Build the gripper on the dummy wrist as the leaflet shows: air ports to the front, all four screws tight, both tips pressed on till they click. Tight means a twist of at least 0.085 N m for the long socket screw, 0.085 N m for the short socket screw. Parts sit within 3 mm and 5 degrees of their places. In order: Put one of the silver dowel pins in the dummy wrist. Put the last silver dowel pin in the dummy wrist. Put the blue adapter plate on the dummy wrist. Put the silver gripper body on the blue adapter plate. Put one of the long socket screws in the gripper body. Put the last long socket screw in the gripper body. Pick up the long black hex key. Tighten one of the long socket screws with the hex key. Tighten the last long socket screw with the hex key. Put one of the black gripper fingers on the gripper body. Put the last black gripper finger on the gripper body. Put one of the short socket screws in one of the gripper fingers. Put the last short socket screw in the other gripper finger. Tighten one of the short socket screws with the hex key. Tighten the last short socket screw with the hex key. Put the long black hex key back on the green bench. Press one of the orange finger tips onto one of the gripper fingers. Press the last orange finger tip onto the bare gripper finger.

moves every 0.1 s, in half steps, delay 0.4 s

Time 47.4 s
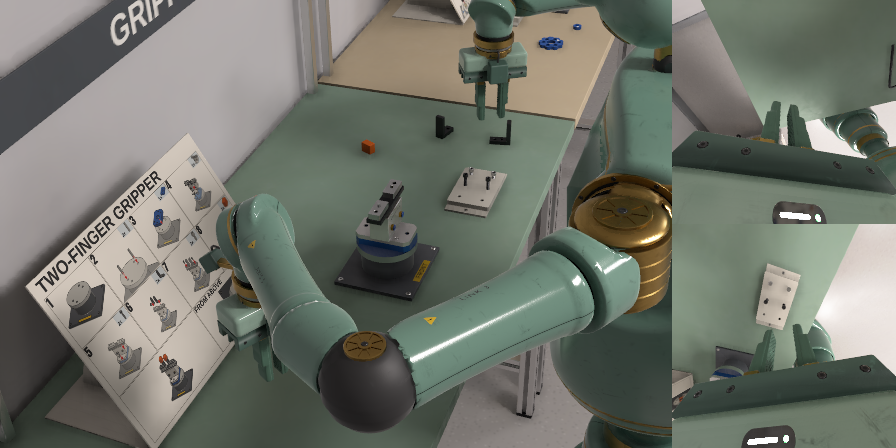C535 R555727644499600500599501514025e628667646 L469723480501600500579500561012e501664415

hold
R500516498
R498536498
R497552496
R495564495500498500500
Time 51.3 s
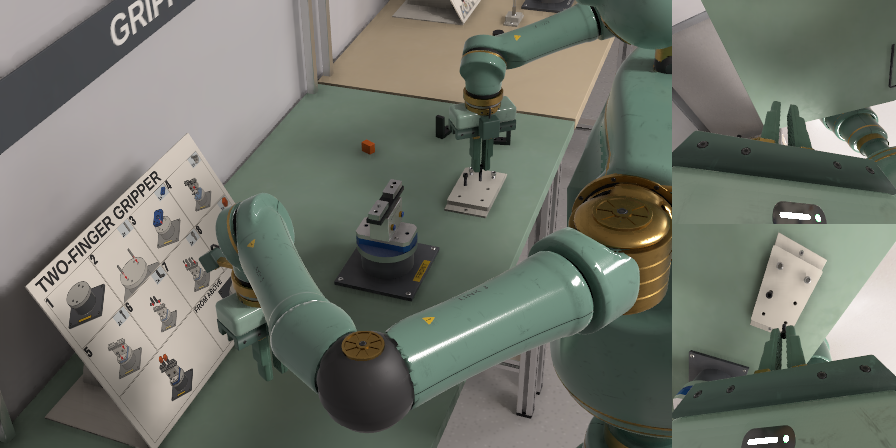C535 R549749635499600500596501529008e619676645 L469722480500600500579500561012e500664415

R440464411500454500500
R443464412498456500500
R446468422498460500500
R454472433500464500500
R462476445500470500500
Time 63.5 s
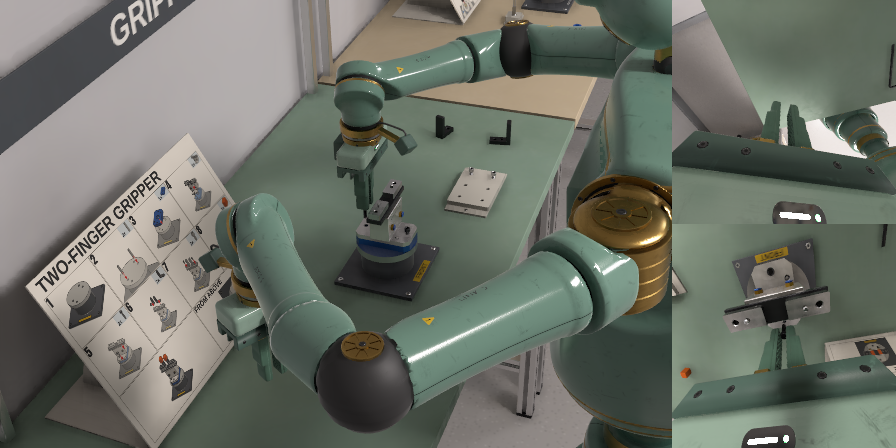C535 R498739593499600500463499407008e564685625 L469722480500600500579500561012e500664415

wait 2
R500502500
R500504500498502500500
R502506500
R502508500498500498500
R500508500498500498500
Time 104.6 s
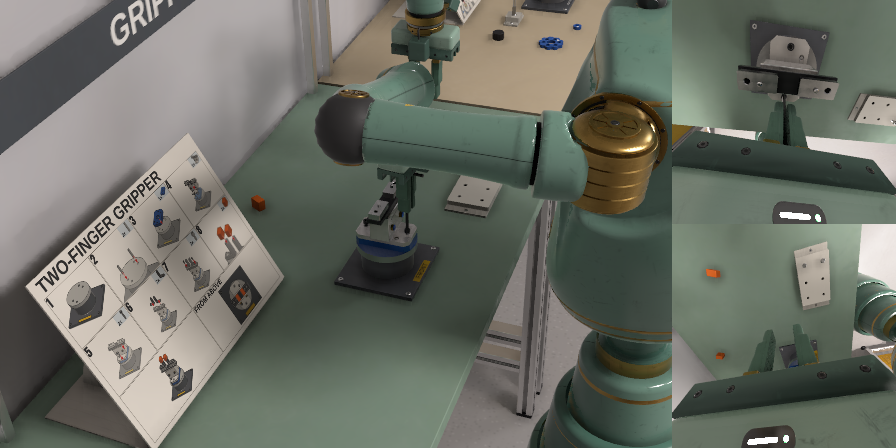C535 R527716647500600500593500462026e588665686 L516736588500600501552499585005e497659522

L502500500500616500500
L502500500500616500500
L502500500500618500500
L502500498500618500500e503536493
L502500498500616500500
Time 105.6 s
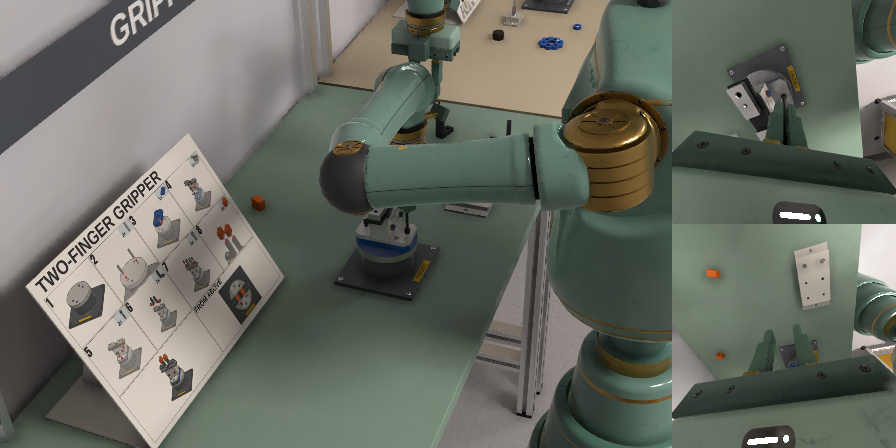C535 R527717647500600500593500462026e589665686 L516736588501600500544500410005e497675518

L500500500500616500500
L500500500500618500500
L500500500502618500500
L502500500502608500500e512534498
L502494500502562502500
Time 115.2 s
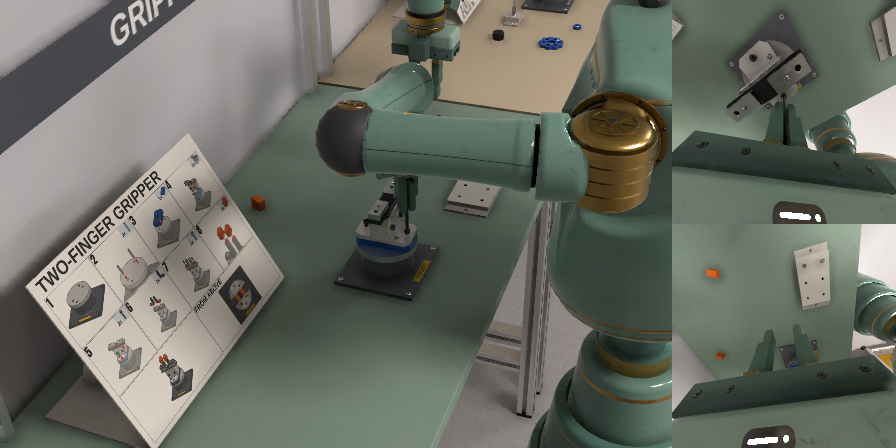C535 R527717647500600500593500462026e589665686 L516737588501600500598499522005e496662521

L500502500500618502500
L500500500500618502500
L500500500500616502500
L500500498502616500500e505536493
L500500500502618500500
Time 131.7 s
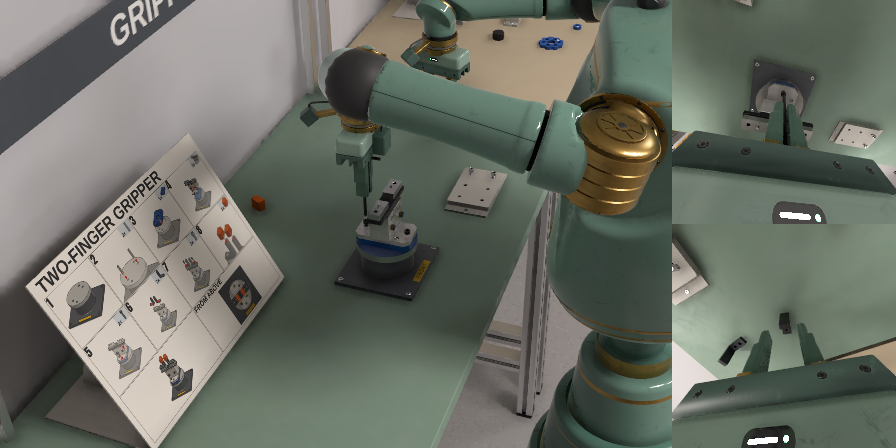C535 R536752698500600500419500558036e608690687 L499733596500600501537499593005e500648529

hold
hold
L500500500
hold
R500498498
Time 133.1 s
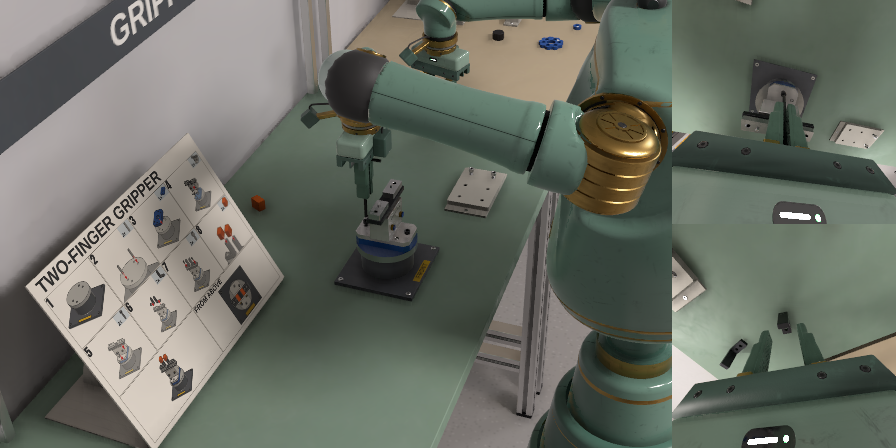C535 R536752699500600500421500562036e608691687 L499734595500600500537500593005e500648529

L502500498500532500500
L502500498500556500500
L500500498500584500500
L500500498500606500500
L500500500500614500500e495528491
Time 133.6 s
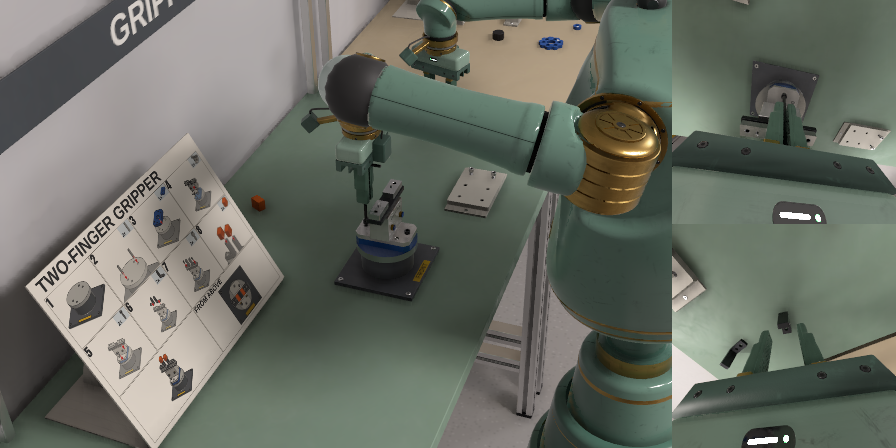C535 R536752699500600500421500562036e608691687 L499736595500600500543500590005e500650530

L500500500500616500500
L500500500500616500500
L500500498500618500500
L500500498500618500500
L500500498500616502500
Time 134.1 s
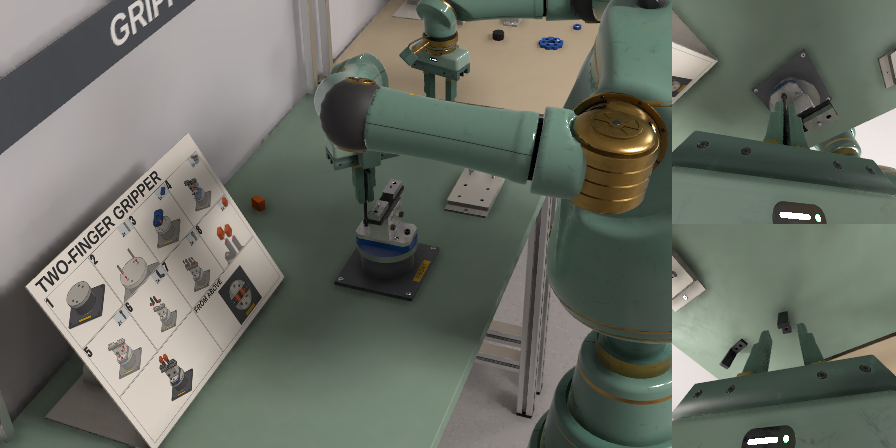C535 R536752699500600500421500562036e608690687 L499736595500600500598500522005e498657527

L500500500500616502500
L500500500500616500500
L500500498500618500500
L500500498500618502500
L500502498500618502500
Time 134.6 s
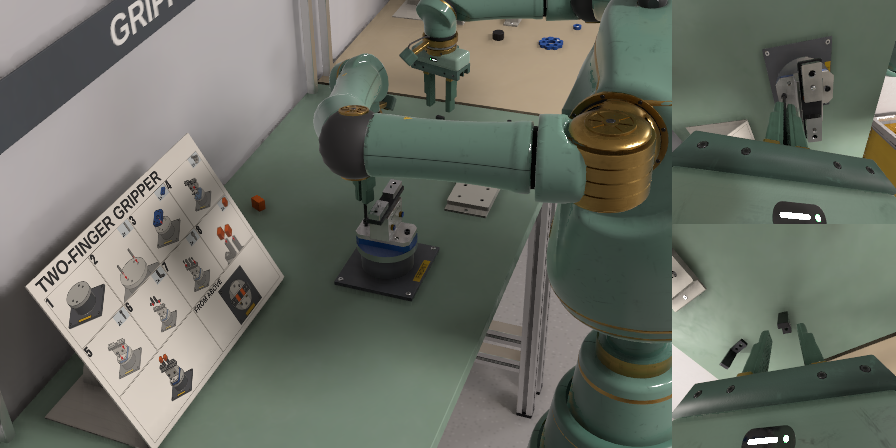C535 R536752699500600500421500562036e608690687 L499736595500600500563500422005e497666524

L500502500500616500500
L500502500500616500500
L500500500500618500500
L500500498500618502500
L500500498500608502500
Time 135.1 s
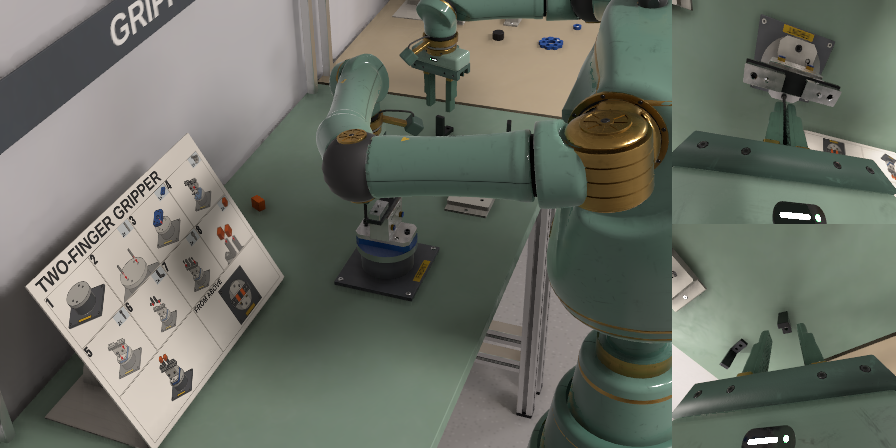C535 R536752699500600500421500562036e608690687 L499736595500600500457500410005e498674523

L500496498500562500500
L500490500500510500500
L500488500500470500500
L500492500500444500500
L502498500500416500500
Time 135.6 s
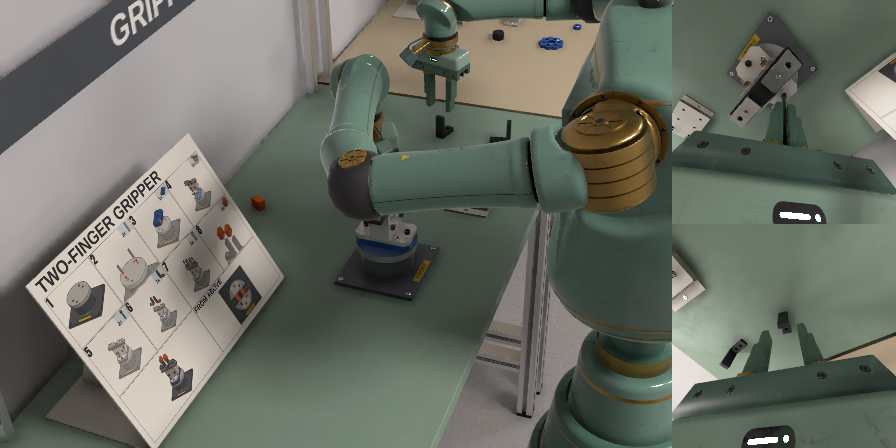C535 R536752699500600500421500562036e608690687 L499736596500600500400500491005e499681523

L502500500500394500500
L502498498500386500500e494466501
L502498498500384500500
L500498500500384500500
L502498500500382500500
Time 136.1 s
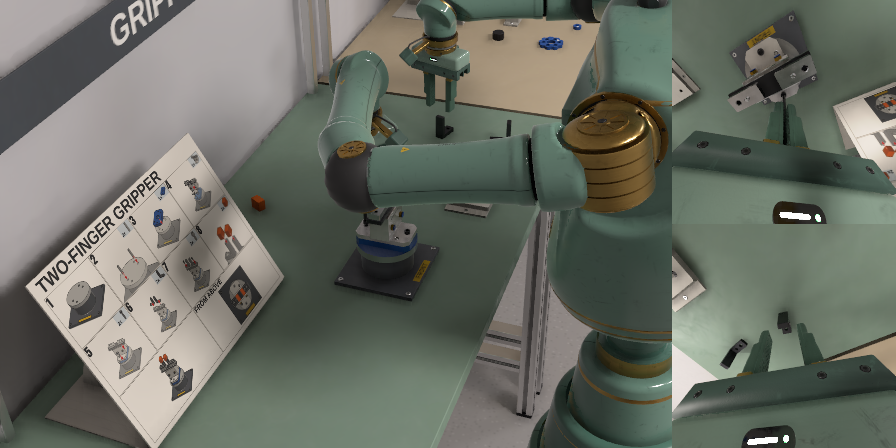C535 R536752699500600500421500562036e608690687 L499734596500600500417500445005e498678523

L502498500500382500500
L500498500500384500500
L500498498500384500500
L502498498500384500500
L502498500500384500500e503462508
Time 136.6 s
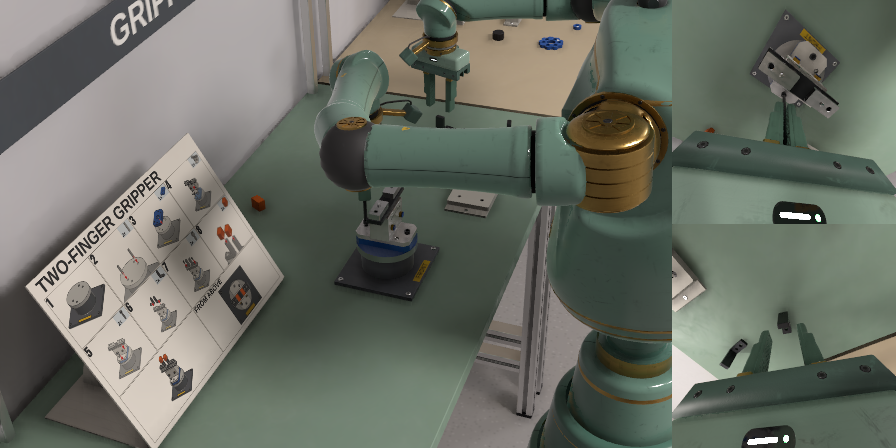C535 R536752699500600500421500562036e608690687 L499734595500600500513500401005e497670523

L502498500500382500500
L500498500500382500500
L500500498500384500500
L500498498502384500500
L502498500502384500500
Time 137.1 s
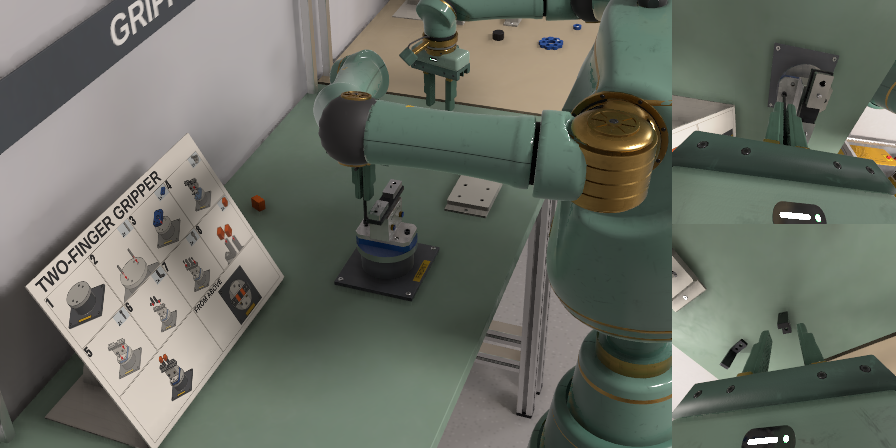C535 R536752699500600500421500562036e608690687 L499734595500600500595500467005e497661525

L502498500500384500500e511462517
L502498500500392500500
L502498500500432500500
hold
hold
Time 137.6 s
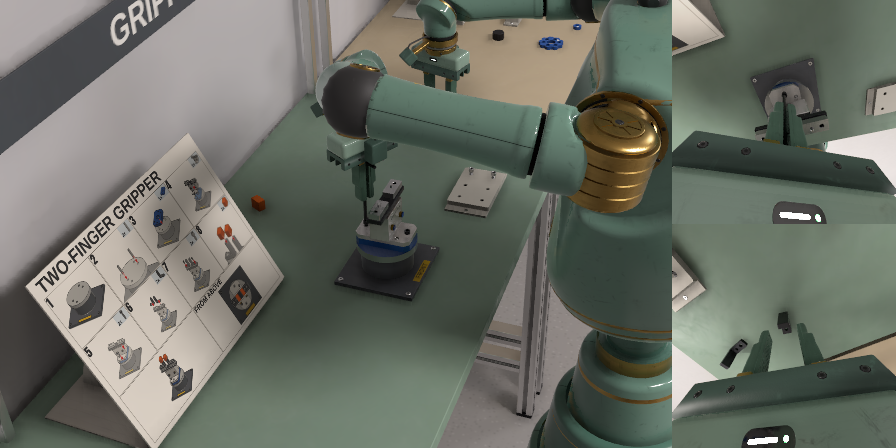C535 R536752699500600500421500562036e608690686 L499734595500600500571500570005e499653528

L500498500500500500500
L500500500
L502506500500500498500
L502510498502502498500
L500508498502504500500
L502506498500510500500
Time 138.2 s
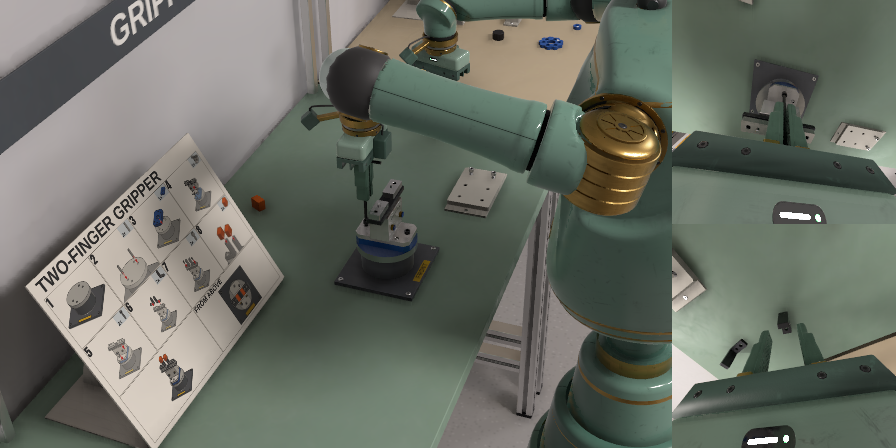C535 R536752699500600500421500562036e608691687 L499734595500600500537500593005e501648530

L502502500498532500500
L502502500500556500500
L500502498500584498500
L500502498500606498500
L502502498500616500500e494528487
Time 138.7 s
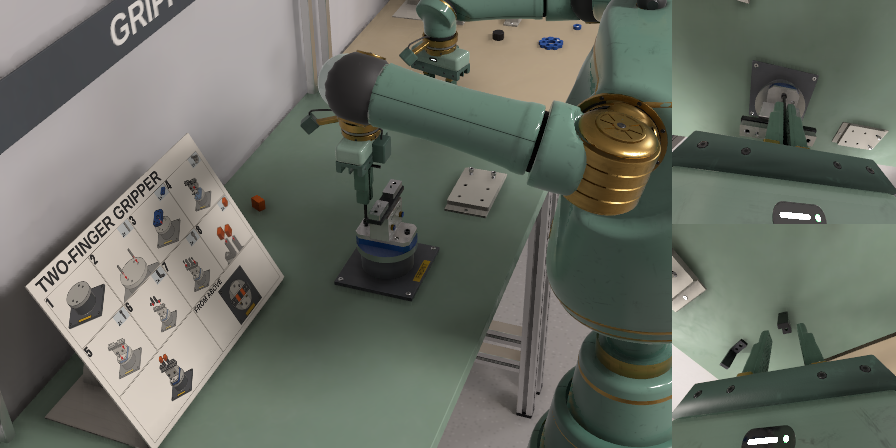C535 R536752699500600500421500562036e608691687 L499736595501600501540499592005e500649530

L502502498502618500500
L502502498500618500500
L500502498500618500500
L500502498500618500500
L500502498500616500500
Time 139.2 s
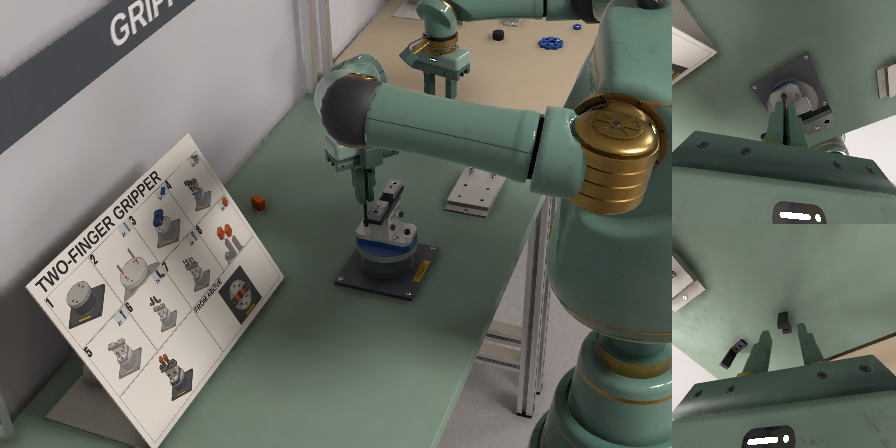C535 R536752699500600500421500562036e608690687 L499736595501600500594499533005e498656527

L500502498500616500500
L500502498500618500500
L500502498500618500500
L500502498500618500500
L500502498502616500500
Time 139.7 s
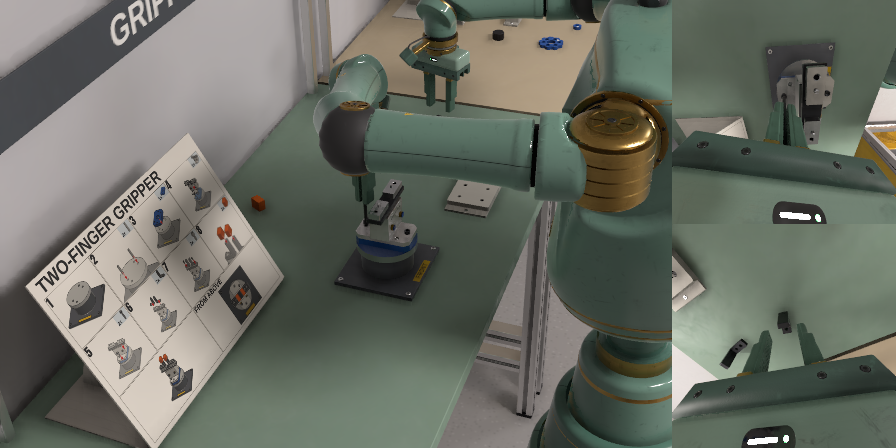C535 R536752699500600500421500562036e608690686 L499736595501600500571500429005e497665524

L500502498502616500500
L500502498500618502500
L500502498500618502500
L500502498500618500500
L500500498500608500500
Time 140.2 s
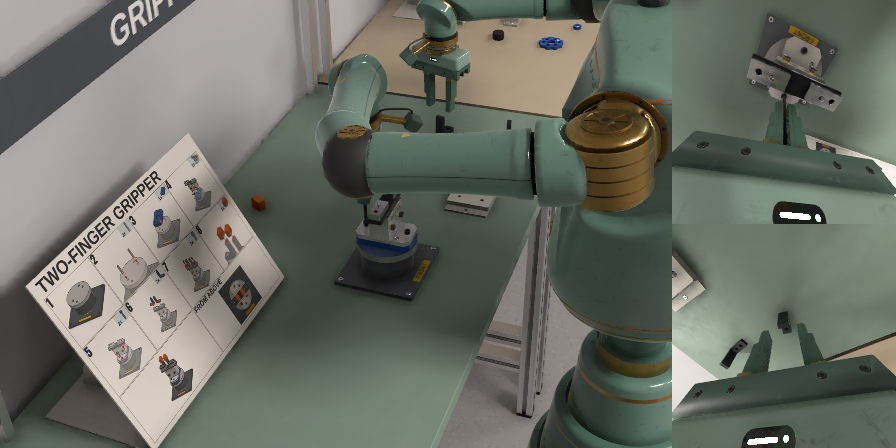C535 R536752699500600500421500562036e608690687 L499736595501600500468501405005e498673523

L500496498500564500500
L500490498500512500500
L500490498500472500500
L500492498500444502500
L502496500500416500500e492472501
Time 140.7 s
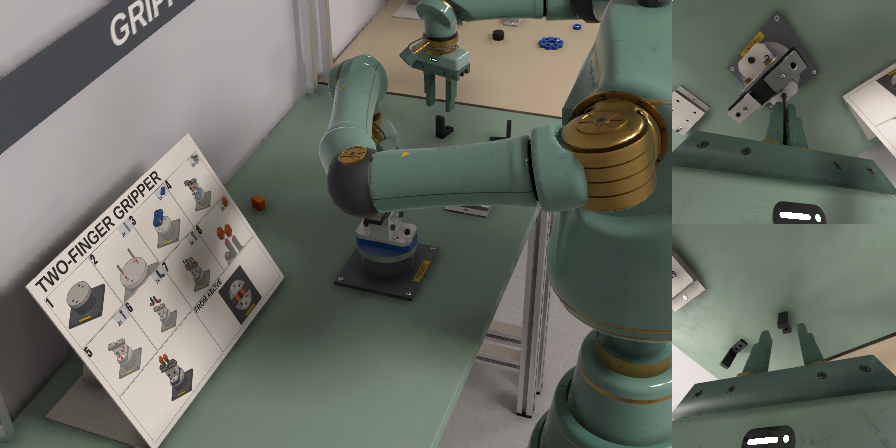C535 R536752699500600500421500562036e608690686 L499736596501600500401501485005e499681523

L502498500500394500500
L502498500498384500500
L500498500500382498500
L502498500500384498500
L500498500500384500500
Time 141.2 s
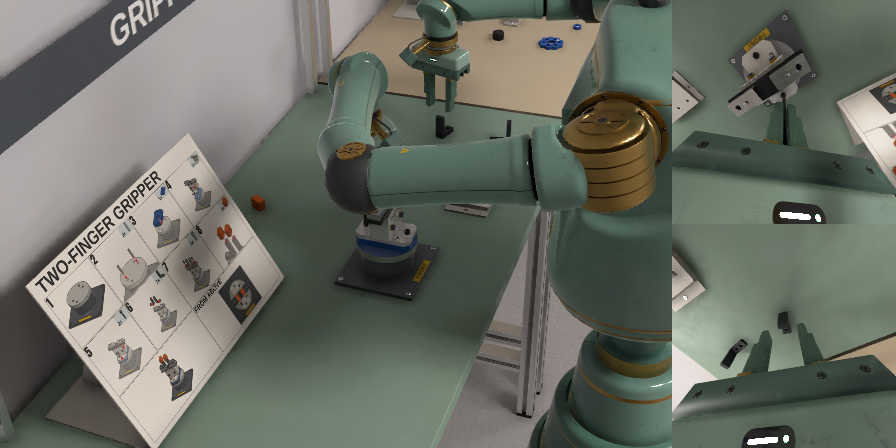C535 R536752699500600500421500562036e608690687 L499735595501600501411501454005e498677522

L500498500498384500500
L502498500498384500500
L502498500500382500500
L502498498500382500500
L500498498500384498500e503462506
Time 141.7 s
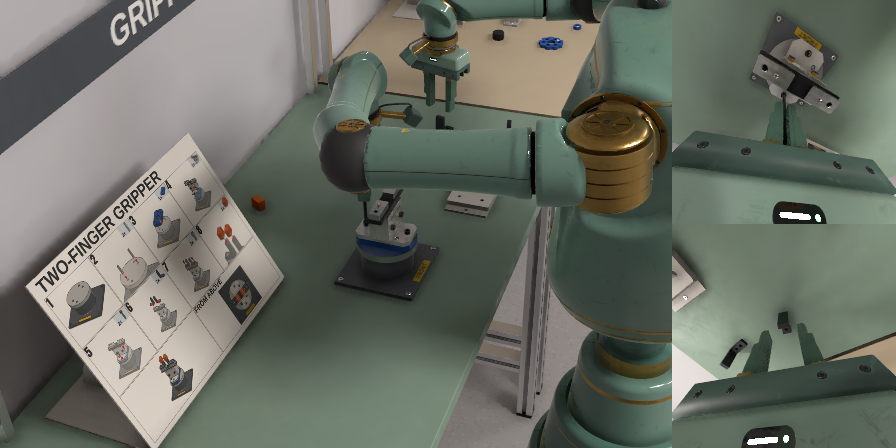C535 R536752699500600500421500562036e608691687 L499735595501600501501501400005e497669523

L500498500500384498500
L502498500498384500500
L502500500498384500500
L500498500500382500500
L502498500500382500500
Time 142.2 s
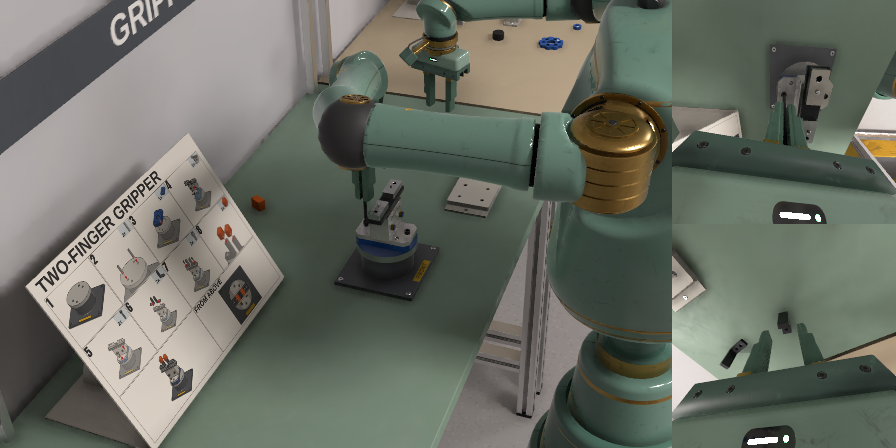C535 R536752699500600500421500562036e608690687 L499735595501600500590499457005e497661525

L502498498500384500500e510462515
L500498498500394500500
L502498500500434500500
L502498500500476500500
hold
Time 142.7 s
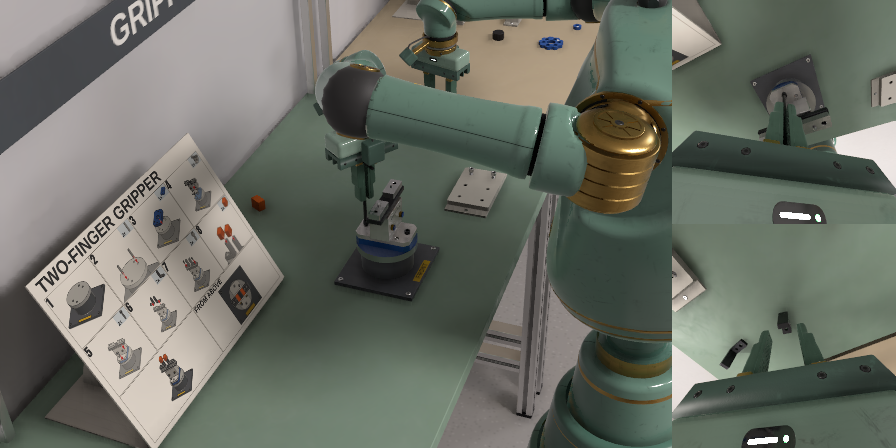C535 R536752699500600500421500562036e608690687 L499735595501600500578499562005e499652528

hold
L500504500
L500508500
L502508500500504500500
L502506500500510500500
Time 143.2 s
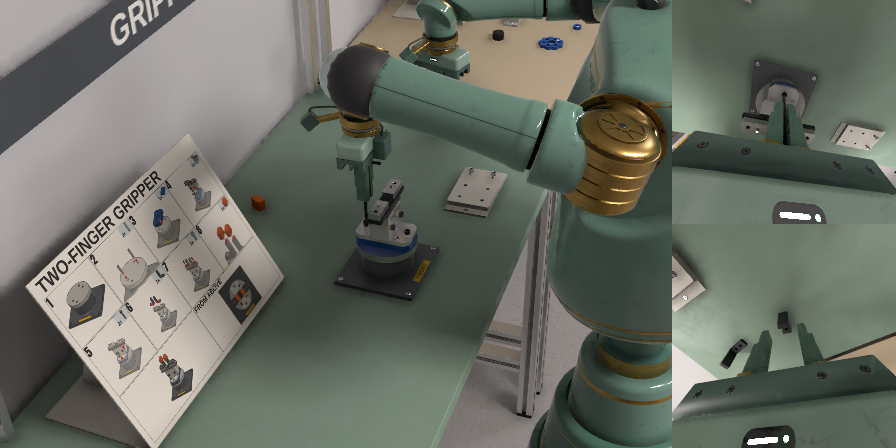C535 R536752699500600500421500562036e608691687 L499734595501600500537500593005e501647530

L502502500500530500500
L502500500500556498500
L502500500500584498500
L502500500502606500500
L502500498502616500500e492530485
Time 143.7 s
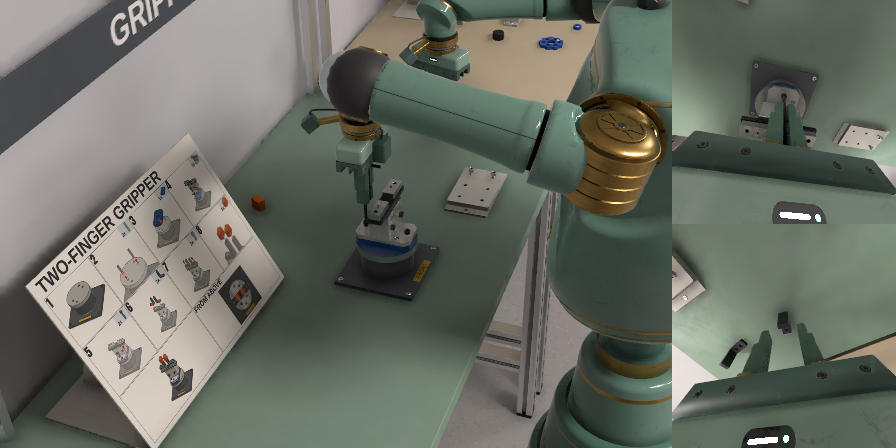C535 R536752699500600500421500562036e608691687 L499736595500600500540500591005e501648531

L502500500500618500500
L500500500500616500500
L500500500500616498500
L500500500500618498500
L502500500502618500500
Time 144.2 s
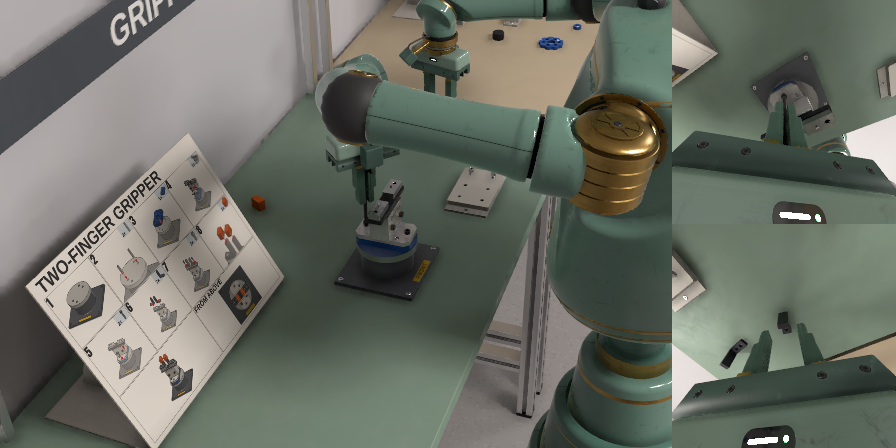C535 R536752699500600500421500562036e608690687 L499736595500600500595500532005e498655527

L502500498502616500500
L502500500502616500500
L502502500502618500500e499524496
L502502500502618500500
L500502500500616500500
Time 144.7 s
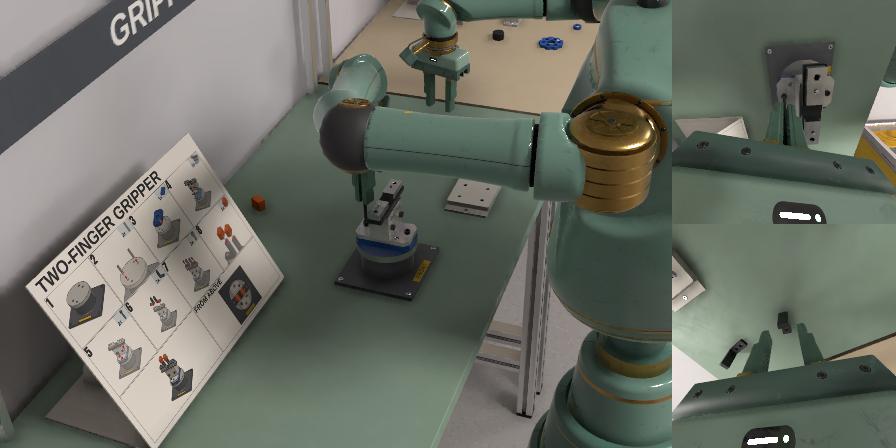C535 R536752699500600500421500562036e608690687 L499736595501600500570499429005e497665525

L500500500500616500500
L500500500502618500500
L500500498502618500500
L500500500502618500500
L500500500500608500500
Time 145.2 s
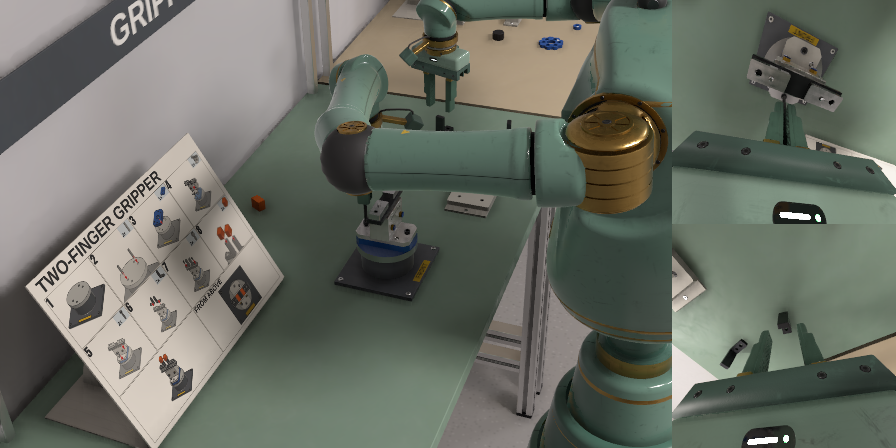C535 R536752699500600500421500562036e608691687 L499736596501600500468500405005e497672524

L500496500500562500500
L500490500502512500500
L500488500502472502500
L502492500500444502500
L502498500498416500500
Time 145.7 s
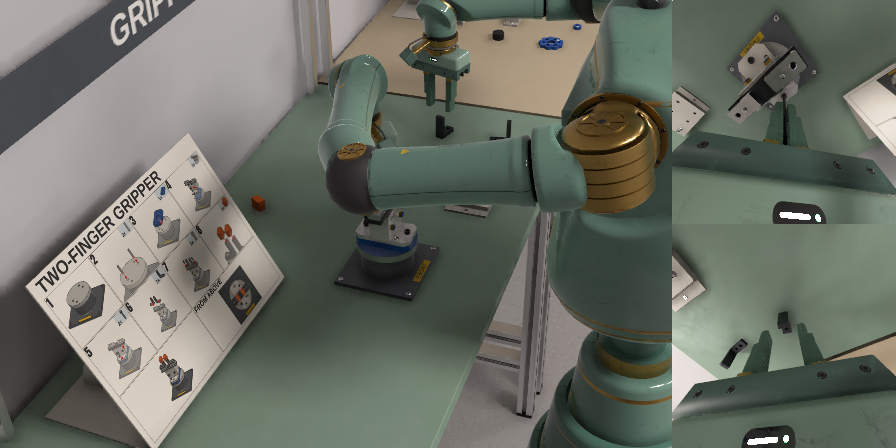C535 R536752699500600500421500562036e608691687 L499736596501600500401501485005e499679523

L502500500500394498500
L500498498500384500500
L500498498500382500500
L502498500500384500500
L502498500498384500500
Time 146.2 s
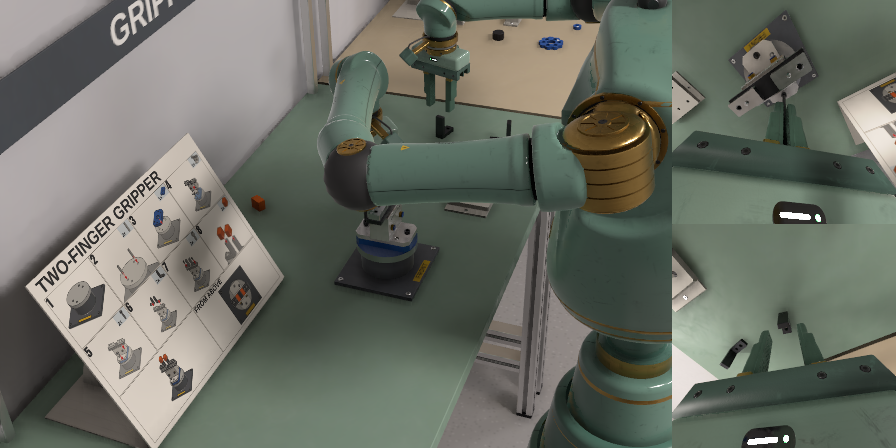C535 R536752699500600500421500562036e608691687 L499735596501600500411501455005e498676523

L500498498498384500500e499464508
L500498498500382500500
L502498500500382500500
L502498500500384498500
L500498500500384498500
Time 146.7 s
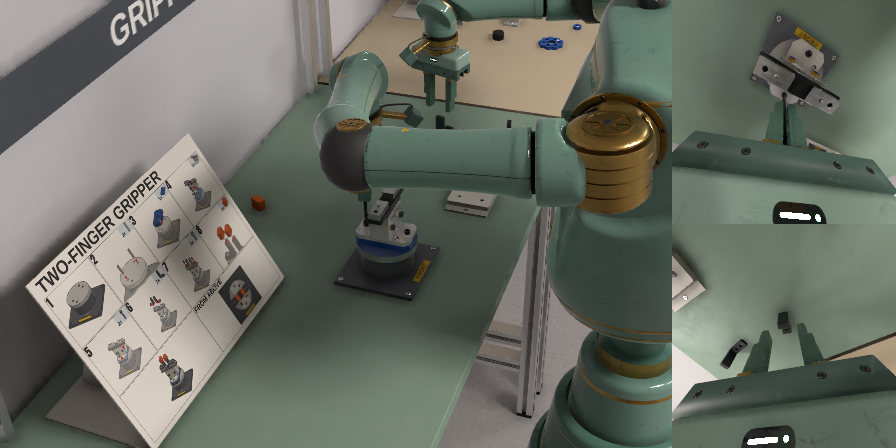C535 R536752699500600500421500562036e608691687 L499735596501600500500500400005e497669524

L500498500500382500500e504466512
L502498500498382500500
L502498498498384500500
L502498498500384500500
L502498500500384500500e510464513
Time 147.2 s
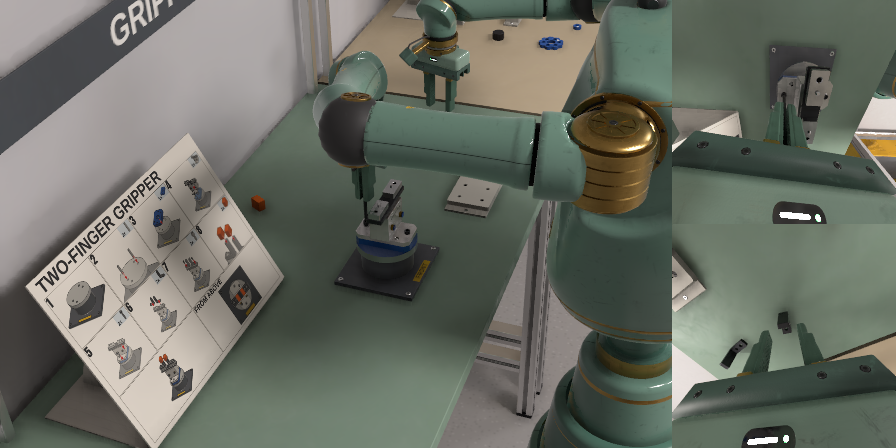C535 R536752699500600500421500562036e608691687 L499735595501600500590499456005e497661525

L500498500500384500500
L500498500500392500500
L502500498500434500500e508478513
L502498500500476500500
hold
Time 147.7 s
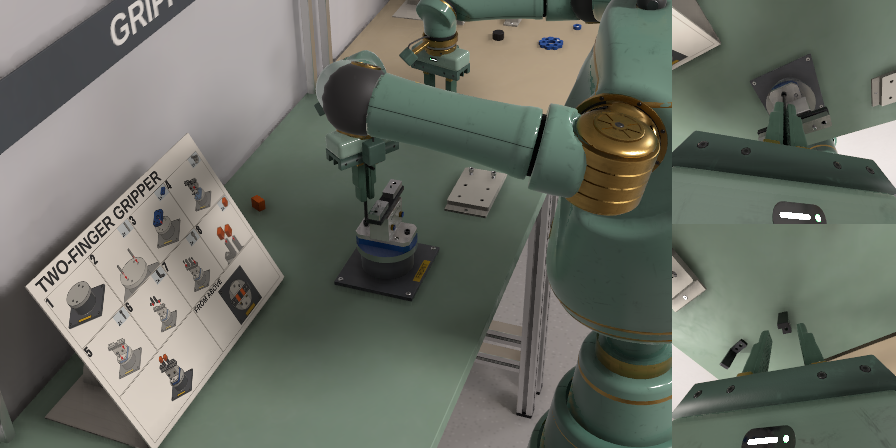C535 R536752699500600500421500562036e608691687 L499735595501600500579500562005e499651529

L500498498
hold
hold
L500504500
L500510500500502500500
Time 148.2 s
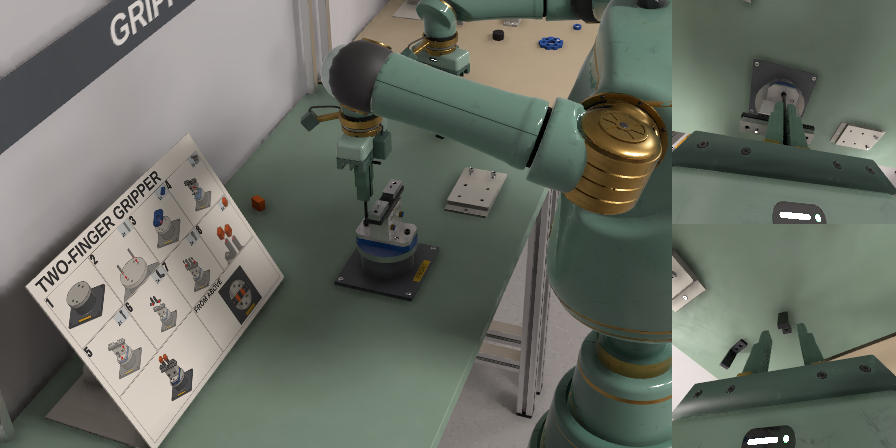C535 R536752699500600500421500562036e608691687 L499735595501600500537500593005e501646531

L500508500500504500500
L500504498500510500500
L502502498500532500500
L502502498500556500500
L500502498500584500500
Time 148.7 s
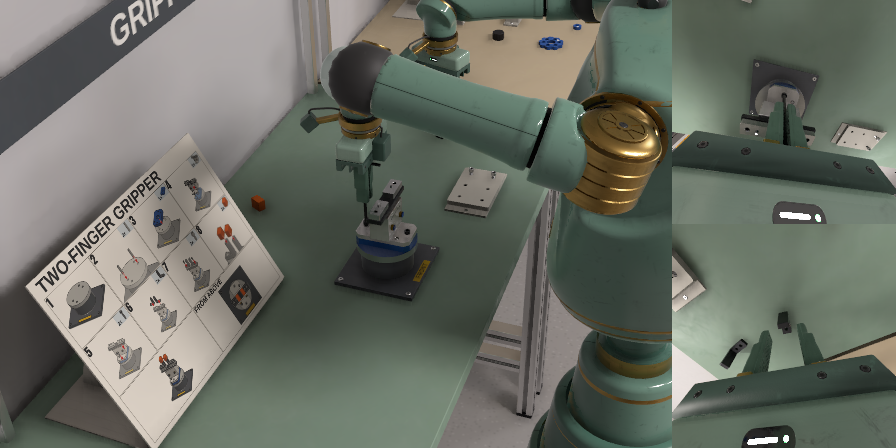C535 R536752699500600500421500562036e608690687 L499736595501600500537500593005e501647531

L500500498500606500500
L500500498502616500500
L500500498500618500500e494528487
L500500498500616500500
L500500498500616502500
